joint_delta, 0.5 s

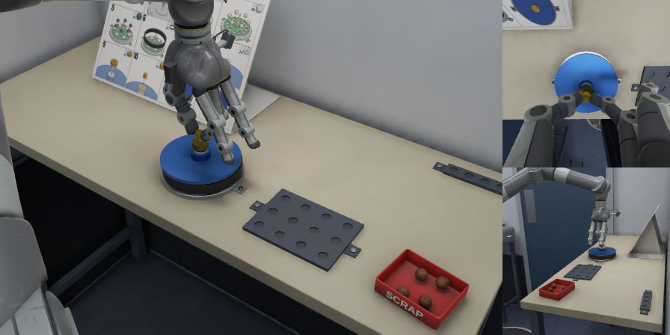R joints -63 58 -63 82 28 86 63, 627 285 105, 0 0 -100, -5 -100 0, 11, tips 0 -19 175, 30 102 174, 0 16 177, -30 95 176. Torso joints 755. Camera -36 -309 701, 64 46 -61, 58 -81 0

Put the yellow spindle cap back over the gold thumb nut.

R500502501502503496500489t500507498i500506496m500491496r500500500
